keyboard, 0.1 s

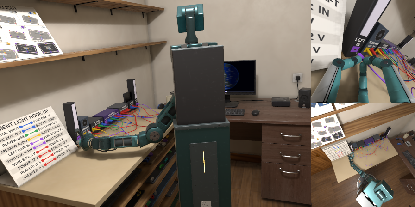R -473 547 1449, -41 14 90, 91 -1 42, 3, tips 0 -13 152, 8 4 149, -7 4 148. Base. Camera 1426, -2 25 97, 100 9 0

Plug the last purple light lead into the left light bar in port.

> x2
